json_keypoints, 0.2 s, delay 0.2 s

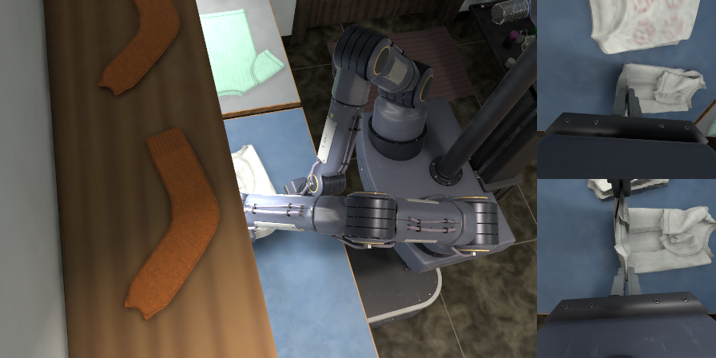R 414 -3 128, 30 -9 -95, 11 -98 13, 5. L 549 9 129, -6 -14 -99, 12 -98 13, 4. Base. Camera 692 484 1450, -18 -41 -90, -96 27 7
{"right": {"points": [377.7, 8.0, 241.4, 412.9, 9.2, 126.1, 415.6, -15.0, 129.3]}, "left": {"points": [555.8, 25.8, 247.9, 550.3, -3.0, 131.0, 547.5, 20.7, 127.7]}, "base": [0.0, 0.0, 0.000]}

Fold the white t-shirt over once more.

{"right": {"points": [383.5, -51.2, 269.0, 417.9, -40.6, 154.1, 420.1, -60.4, 154.7]}, "left": {"points": [559.8, -35.8, 274.7, 555.3, -50.8, 155.2, 552.6, -28.1, 154.7]}, "base": [0.0, 0.2, 0.000]}
